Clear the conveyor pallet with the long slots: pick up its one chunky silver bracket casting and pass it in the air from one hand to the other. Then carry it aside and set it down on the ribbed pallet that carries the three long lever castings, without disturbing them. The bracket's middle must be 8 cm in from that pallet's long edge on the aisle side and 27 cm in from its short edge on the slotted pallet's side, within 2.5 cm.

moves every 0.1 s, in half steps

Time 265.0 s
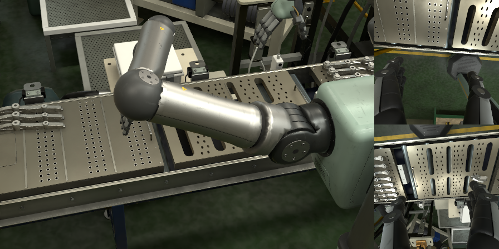C545 R587725575500600500403500475126t500425645i523574647m500574647r477574647e653650541 L489748504500600500597500525126t500576645i523426647m500426647r477426647e490661432

R503498497 L503498497
R503502497 L503502497
R504514499e494518500 L501512499e499514504
R504528499e496532499 L501526499e501528504
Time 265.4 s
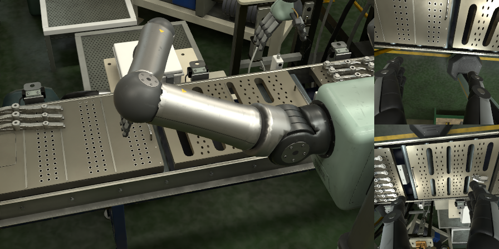C545 R587727575500600500403500475126t500425645i523574647m500574647r477574647e653652541 L489751504500600500597500525126t500576645i523426647m500426647r477426647e490662432

R504540499e496542499 L504538499e500538503
R501548499e497548503 L504546499e499544504
R503548497e496548504 L501546499e497544506
R503540497e496542501 L501540499e499540504
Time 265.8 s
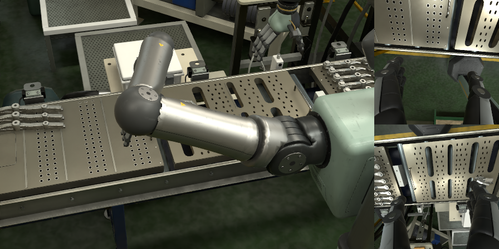C545 R587736575500600500403500475126t500425645i523574647m500574647r477574647e653661541 L489760504500600500597500525126t500576645i523426647m500426647r477426647e489672432

R503538497e496542499 L503538497e500540503
R503536497e494542497 L503536497e500538503
R503540497e494544500 L501538499e500540503
R501538499e494542500 L501538499e500540503
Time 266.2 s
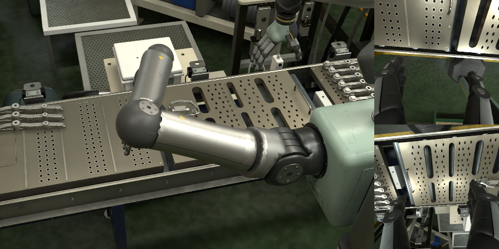C545 R587745575500600500403500475126t500425645i523574647m500574647r477574647e653670541 L489769504500600500597500525126t500576645i523426647m500426647r477426647e489681432

R503536500e494540497 L501534499e500538503
R504536499e496540499 L503536497e500538503
R503538497e496542499 L503536497e500538503
R503532497e494538497 L503532500e501536504
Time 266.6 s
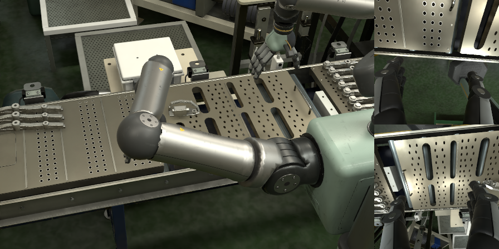C545 R587755575500600500403500475126t500425645i523574647m500574647r477574647e653679541 L489779504500600500597500525126t500576645i523426647m500426647r477426647e489690432

R503522497e492534494 L501522499e503530503
Re493520496 L503508497
R503500497
hold
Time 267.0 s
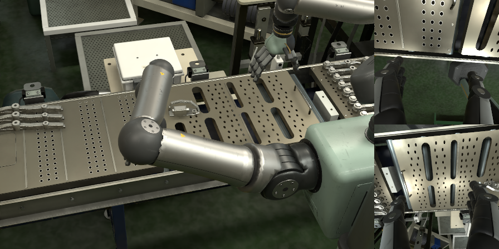C545 R587757575500600500403500475126t500425645i523574647m500574647r477574647e653683541 L489781504500600500597500525126t500576645i523426647m500426647r477426647e490693432

R503502500
hold
Rt500501500i500499500m500499500r500499500
R497500497499504501500t500505500i500495500m500495500r500495500
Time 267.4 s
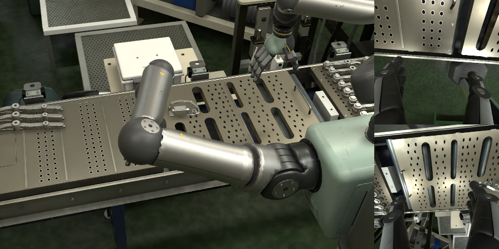C545 R586757575500600500403500475126t500425645i523573647m500573647r477573647e653683541 L489781504500600500597500525126t500576645i523426647m500426647r477426647e490693432

R493502496497508503500t500508500i500492500m500492500r500492500e490500496
R489504497496512504500t500510500i500490500m500490500r500490500e489500494
R486502500494514506500t500510500i500490500m500490500r500490500e486506497
R482504501494516506500t500508499i500490499m500490499r500490499e482508496
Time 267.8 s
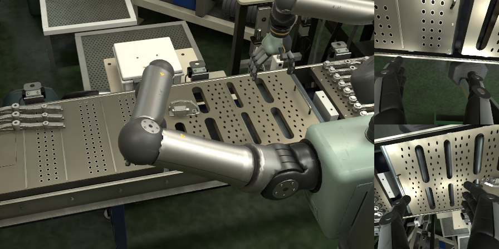C545 R584758575497600496401497483109t500435646i523562647m500562647r477562647e651683540 L489781504500600500597500525126t500576645i523426647m500426647r477426647e490694432

R477508500494518506500t500507499i500490499m500490499r500490499e479508496
R475508497491522506500t500506500i500496500m500496500r500496500e482508496
R473508496490522507500t500507500i500496500m500496500r500496500e482510498
R470508496491524508500t500504500e484514501
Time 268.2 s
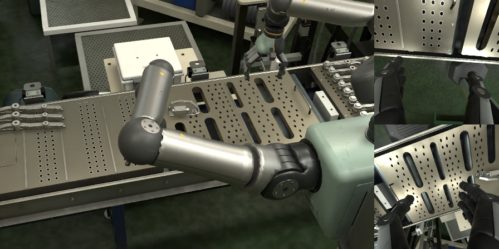C545 R576760575492599490400492501092t500444645i523553647m500553647r477553647e647684539 L489781504500600500597500525126t500576645i523426647m500426647r477426647e490693432

R469508497490526510500t500509501i500491500m500491500r500491500e487516504
R469510497489526508500t500499500i500498500m500498500r500498500e489522508
R467514498489528508500t500501499e490530513
R466512497490530510500t500501499
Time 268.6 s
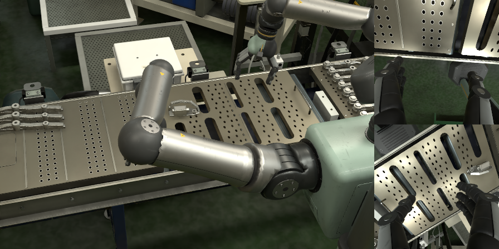C545 R568763574483597485404487523086t500446645i523550647m500550647r477550647e645689541 L489781504500600500597500525126t500576645i523426647m500426647r477426647e490693432

R466510500490530510500
R463508500487530510500
R463510497487530510500
R463512497489532511500
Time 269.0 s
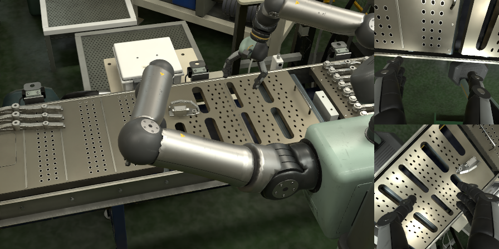C545 R559765574472594481413484547084t500448645i523550647m500550647r477550647e643696544 L489781504500600500597500525126t500576645i523426647m500426647r477426647e490694432

R465514498489534511500
R463514497486534511500
R463514494487532510500
R465516496489530511500
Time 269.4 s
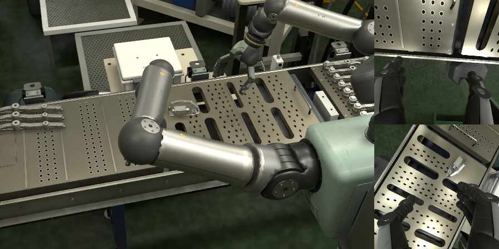C545 R550769574460590481429483569084t500448645i523550647m500550647r477550647e644704547 L489781504500600500597500525126t500576645i523426647m500426647r477426647e490694432

R466516500489532511500
R467514501487532510500
R467516498487530510500
R467516496490530510500
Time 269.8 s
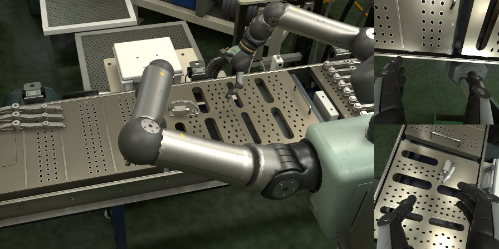C545 R543772574451585482446486583084t500448645i523550647m500550647r477550647e645712550 L489781504500600500597500525126t500576645i523426647m500426647r477426647e490694432

R469514497490528510500
R470516496490528510500
R470518496490528510500
R470516496490526510500
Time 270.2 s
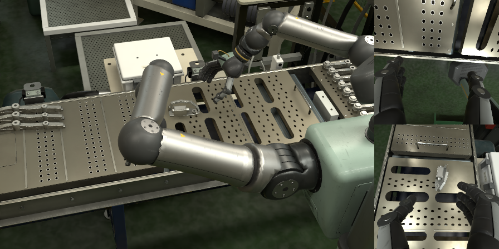C545 R536776573442581487466490594084t500448645i523550647m500550647r477550647e646720552 L489781504500600500597500525126t500576645i523426647m500426647r477426647e490694432

R472512497490524507500
R477510497491520506500
R482510496493518507500
R483510497493518507500
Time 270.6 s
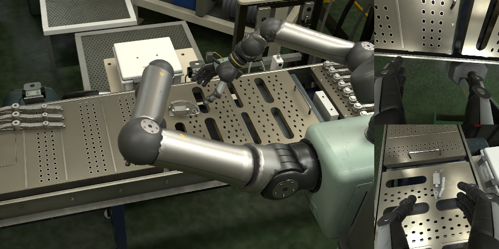C545 R529779573436576492484496599084t500448645i523550647m500550647r477550647e646726552 L489781504500600500597500525126t500576645i523426647m500426647r477426647e490694432

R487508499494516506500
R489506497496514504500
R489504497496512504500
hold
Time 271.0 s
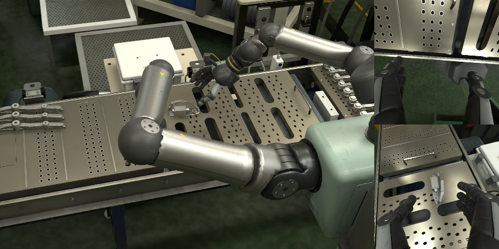C545 R526781573434575496493500600084t500448645i523550647m500550647r477550647e645730552 L489781504500600500597500525126t500576645i523426647m500426647r477426647e490694432

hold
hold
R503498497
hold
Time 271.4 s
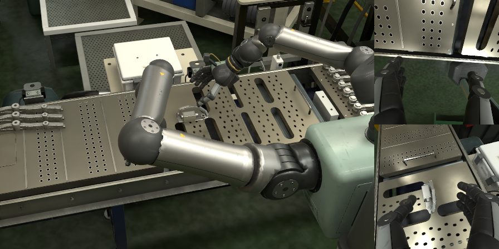C545 R526781573433574496494500600084t500448645i523550647m500550647r477550647e645730552 L489781504500600500597500525126t500576645i523426647m500426647r477426647e490694432

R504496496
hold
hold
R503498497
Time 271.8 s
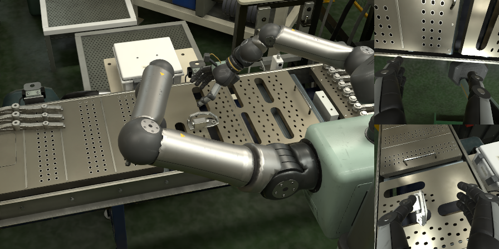C545 R526781573433574496494500600084t500448645i523550647m500550647r477550647e646730553 L489781504500600500597500525126t500576645i523426647m500426647r477426647e490694432

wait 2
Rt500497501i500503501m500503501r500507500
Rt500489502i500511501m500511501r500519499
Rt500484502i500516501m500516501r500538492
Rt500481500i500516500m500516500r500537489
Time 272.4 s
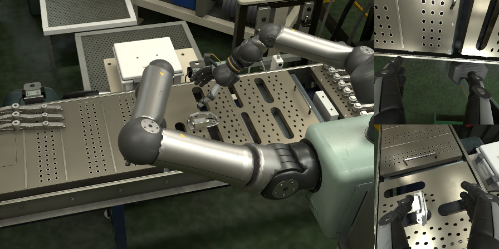C545 R526781573433574496494500600104t500439647i523560648m500560648r477570646e646730553 L489781504500600500597500525126t500576645i523426647m500426647r477426647e490694432

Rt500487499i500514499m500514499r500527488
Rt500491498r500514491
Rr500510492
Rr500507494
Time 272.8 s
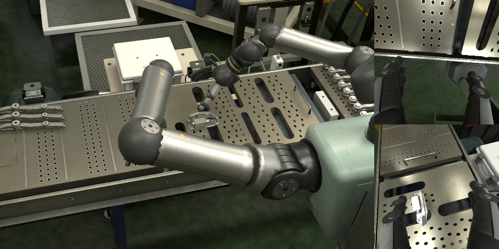C545 R526781573433574496494500600126t500426645i523574647m500574647r477598633e646730553 L489781504500600500597500525126t500576645i523426647m500426647r477426647e490694432

Rt500500499i500499500m500499500r500505496
R507498493t500505500i500495500m500495500e499510501
R511498486500496500500t500508500i500492500m500492500e503518500
R514500480500494500500t500510500i500490500m500490500e504522501
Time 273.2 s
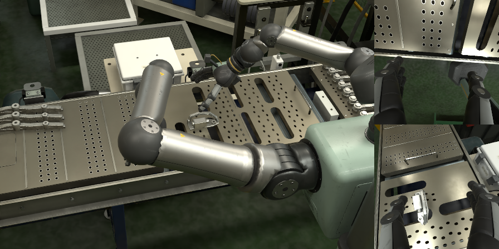C545 R527781572433574496493500600125t500428645i523571647m500570647r477603629e646732553 L489781504500600500597500525126t500576645i523426647m500426647r477426647e490693432

R519502476500494500500t500510500i500490500m500490500
R519508473500492500500t500509500i500489500m500490500
R520510472500490500500i500490499m500490499
R521512473500490500500t500506499i500490499m500489499
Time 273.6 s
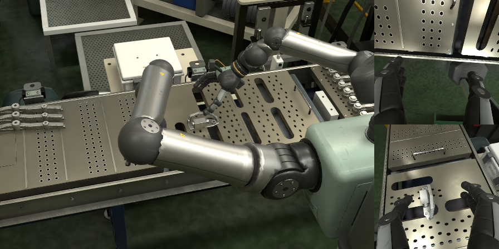C545 R531783566434575491487500599098t500440646i523556647m500556647r477603629e650736554 L489781504500600500597500525126t500576645i523426647m500426647r477426647e490693432

R519514476500492500500t500506500i500490500m500489500
R514514480500492500500t500507499i500495500m500495500
R511514483500490500500t500508499i500496500m500496500
R509516486499490501500t500504500i500499500m500499500
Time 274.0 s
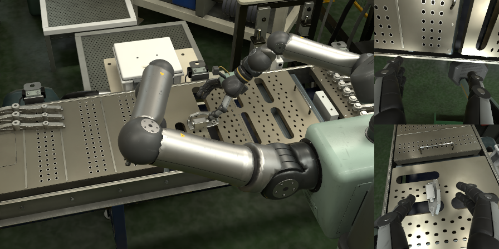C545 R534786562435575487480499598082t500447645i523547646m500547646r477603629e653739555 L489781504500600500597500525126t500576645i523426647m500426647r477426647e490693432

R507518490499492501500t500505501i500492500m500491500r500498502
R506514494500494500500t500499500i500499500m500499500r500500501
R504510496t500502500
R503506497500498500500t500503499i500502500
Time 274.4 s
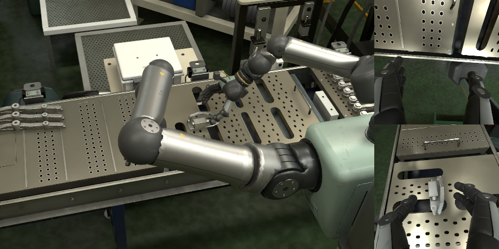C545 R535789560435574484476500597076t500449645i523544646m500543647r477603629e654741555 L489781504500600500597500525126t500576645i523426647m500426647r477426647e490693432

Rt500504500
Rr500501499
hold
Ri500498500m500498500
R501502499t500504500i500495500m500495500
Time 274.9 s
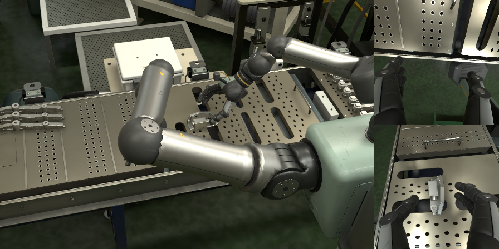C545 R535790560435574483475500597075t500453645i523545646m500545646r477601630e654741555 L489781504500600500597500525126t500576645i523426647m500426647r477426647e490693432

R501506499t500507500i500495500
R501510499t500509500i500495500m500495500
R501508499t500504500i500495500m500495500
R504508499t500504500i500495500m500495500
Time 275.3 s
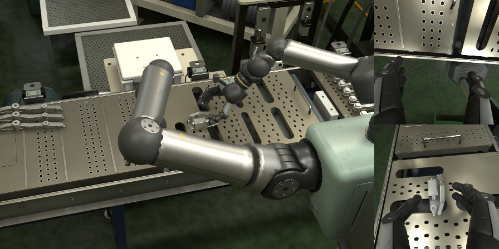C545 R534792560435574483475500597063t500459645i523540646m500540646r477601631e653742555 L489781504500600500597500525126t500576645i523426647m500426647r477426647e490693432

R504508499t500504499r500501499
R503508500501500499500t500515498i500490499m500490499r500499501
R501508501t500502500i500499500m500499500r500502498
R501508499
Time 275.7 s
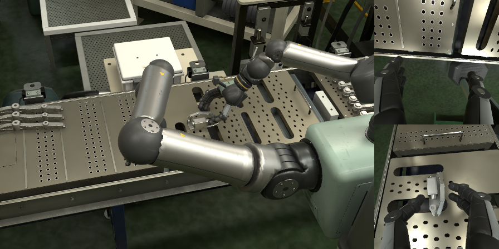C545 R535794560436575484475500597047t500468644i523532646m500532646r477600631e653743555 L489781504500600500597500525126t500576645i523426647m500426647r477426647e490693432

R503510497
R503510497
R501510499
R501510499
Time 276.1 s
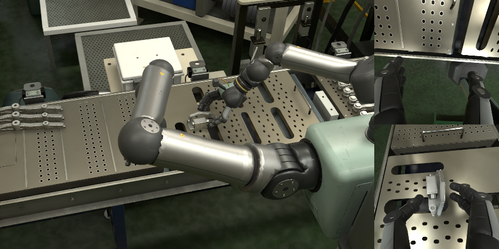C545 R535797560436575484475500597054t500464645i523535646m500535646r477601631e653745554 L489781504500600500597500525126t500576645i523426647m500426647r477426647e490693432

R501508499
R503508500
R501508499500498500500
R501506499
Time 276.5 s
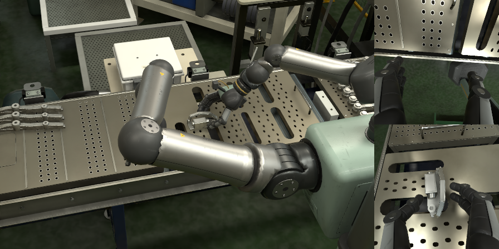C545 R535799560436575484475500597054t500464645i523535646m500535646r477601631e653746554 L489781504500600500597500525126t500576645i523426647m500426647r477426647e490693432

R501502499
hold
R503498497
hold
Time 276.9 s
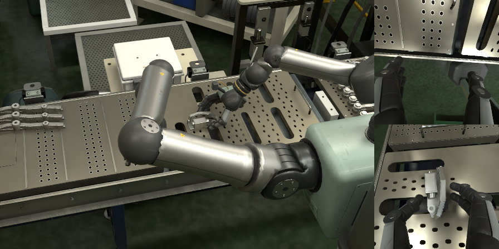C545 R534800560436575483474500597054t500464645i523535646m500535646r477601631e653746554 L489781504500600500597500525126t500576645i523426647m500426647r477426647e490693432

Rt500502500i500498500m500498500r500502498
Rt500505500i500495500m500495500
hold
Rt500505500i500495500m500495500
Rt500505500i500495500m500495500
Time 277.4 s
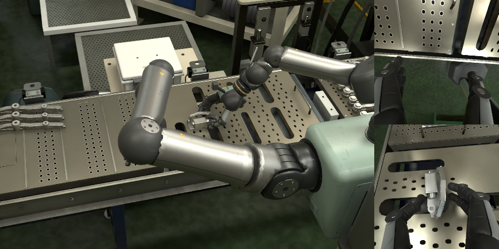C545 R535800560436575483474500597045t500468645i523531647m500531646r477600631e653746554 L489781504500600500597500525126t500576645i523426647m500426647r477426647e490693432

Rt500505500i500495500m500495500
Rt500505500i500495500m500495500
Rt500505500i500495500m500495500
Rt500505500i500495500m500495500
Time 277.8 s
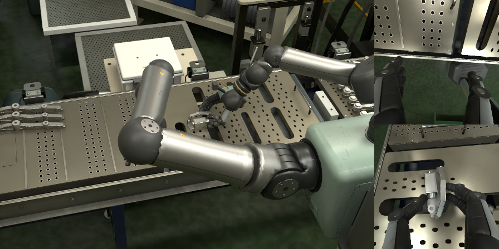C545 R535800560436575483474500597034t500473645i523525647m500525646r477600631e653746554 L489781504500600500597500525126t500576645i523426647m500426647r477426647e490693432

Rt500505500i500495500m500495500
Rt500499500i500495500m500495500
Rt500498500i500495500m500495500
Ri500500499m500495500
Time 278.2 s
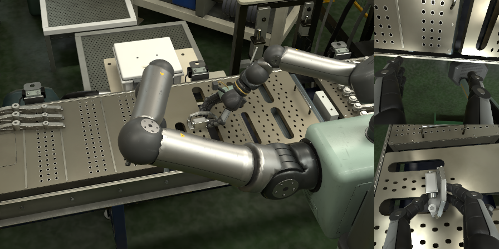C545 R535800560436575483474500597028t500474645i523520647m500520647r477600631e653746554 L489781504500600500597500525126t500576645i523426647m500426647r477426647e490693432

Ri500501500m500495500
Rm500495500
Rm500495500
Rt500506498i500496499m500496498r500502498
Rt500515496i500490497m500490496r500499501
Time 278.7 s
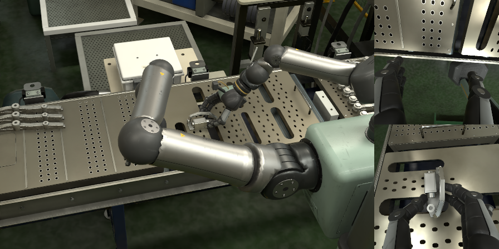C545 R535800560436575483474499597026t500474645i523519646m500517647r477600632e653746554 L489781504500600500597500525126t500576645i523426647m500426647r477426647e490693432

Rt500522492i500485494m500484493r500496503
Rt500515495i500491497m500487495r500493505
Rt500515495i500491497m500485494r500493505
Rr500493505
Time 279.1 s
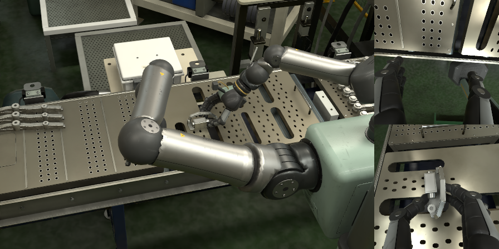C545 R535800560436575483474499597024t500476644i523518646m500517647r477593637e653746554 L489781504500600500597500525126t500576645i523426647m500426647r477426647e490693432

Rr500493504
Rr500493504
Rr500493504
Rr500493504 Lt500498500i500502500m500502500r500502500
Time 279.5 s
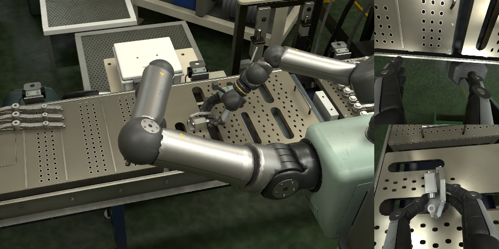C545 R535800560436575483474499597024t500476644i523518646m500517647r477584642e653746554 L489781504500600500597500525126t500576645i523426647m500426647r477426647e490693432

R501496499 L506492503500494500500t500494500i500506500m500506500r500506500
R503492500 L507486507499490499500t500491500i500509500m500509500r500509500e510476516
R501488499 L508482511497488497500t500490500i500510500m500510500r500510500e514468523
R501484499e496484501 L510480513499484496500t500490500i500510500m500510500r500510500e515468521
